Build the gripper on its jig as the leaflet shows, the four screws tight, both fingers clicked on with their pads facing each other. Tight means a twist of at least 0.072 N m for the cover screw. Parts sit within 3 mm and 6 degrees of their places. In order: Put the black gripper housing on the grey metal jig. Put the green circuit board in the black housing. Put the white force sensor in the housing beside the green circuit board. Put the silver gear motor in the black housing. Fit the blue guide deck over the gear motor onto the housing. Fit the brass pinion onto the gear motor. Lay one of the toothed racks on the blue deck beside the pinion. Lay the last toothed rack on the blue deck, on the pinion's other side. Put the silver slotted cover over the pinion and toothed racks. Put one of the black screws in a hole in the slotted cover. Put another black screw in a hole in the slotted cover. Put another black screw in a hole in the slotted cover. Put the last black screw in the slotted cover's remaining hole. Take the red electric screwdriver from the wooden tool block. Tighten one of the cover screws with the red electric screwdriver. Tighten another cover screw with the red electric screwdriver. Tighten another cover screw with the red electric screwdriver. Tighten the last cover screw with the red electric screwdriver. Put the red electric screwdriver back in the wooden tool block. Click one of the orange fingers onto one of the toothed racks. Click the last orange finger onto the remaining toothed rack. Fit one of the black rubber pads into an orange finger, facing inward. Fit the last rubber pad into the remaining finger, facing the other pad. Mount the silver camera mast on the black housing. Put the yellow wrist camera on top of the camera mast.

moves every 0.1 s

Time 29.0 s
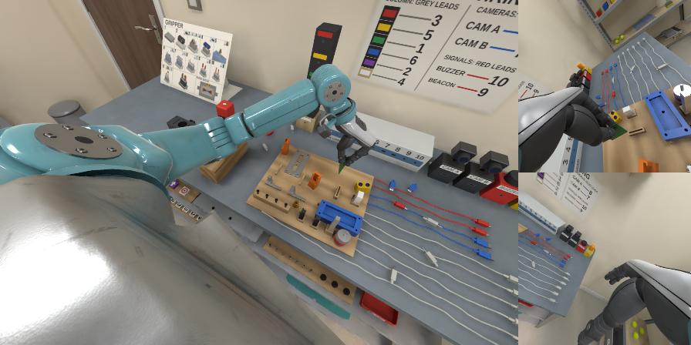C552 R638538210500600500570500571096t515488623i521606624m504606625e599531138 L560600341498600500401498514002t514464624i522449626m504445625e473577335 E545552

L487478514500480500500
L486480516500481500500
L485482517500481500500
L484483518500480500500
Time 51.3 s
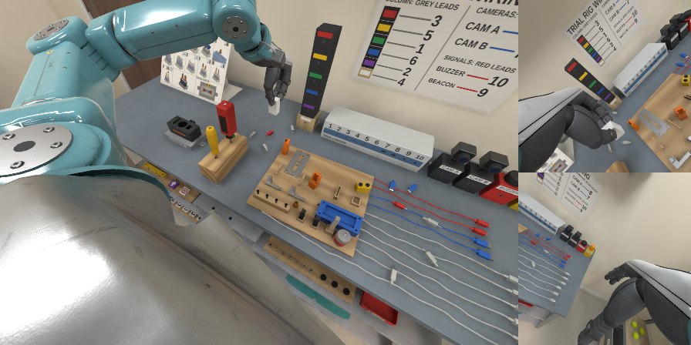C552 R638539210500600500570500571096t515488623i521606624m504606625e599531138 L508566365501600501443501418011t515467624i521441625m504441625e423534341 E545552

L460496521500481501500
L459497521500480500500
L459498521500480500500
L459498521500481501500
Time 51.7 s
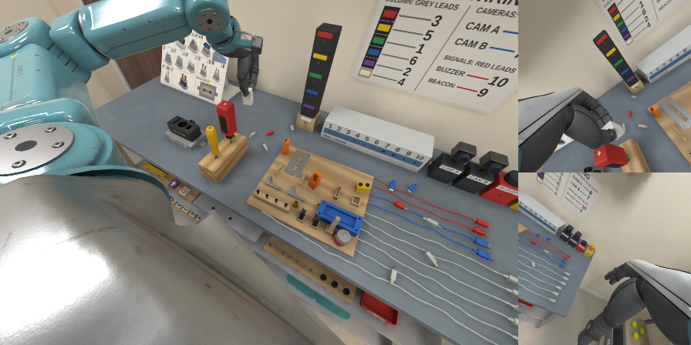C552 R638539210500600500570500571096t515488623i521606624m504606625e599531138 L491565373501600501468501405011t515467624i521441625m504441625e413533335 E545552

L460499521501481501500
L460499521501480500500
L459500521500480500500
L459500521500480500500e489501491
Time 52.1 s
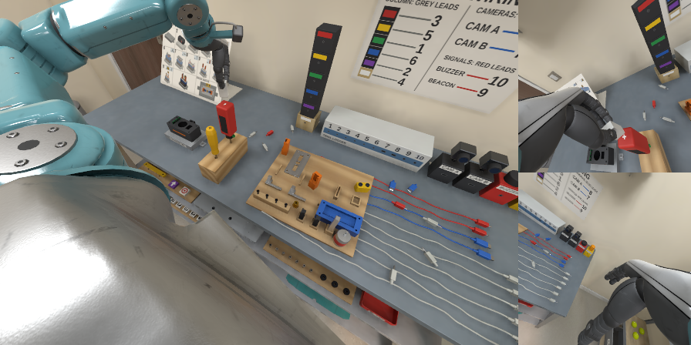C552 R638539210500600500570500571096t515488623i521606624m504606625e599531138 L473565382501600501497501400011t515467624i521441625m504441625e407532329 E545552

L460502521500480501500e491502492
L460505521501481501500e492501493
L460508520501481501500e493500493
L461511520500481500500
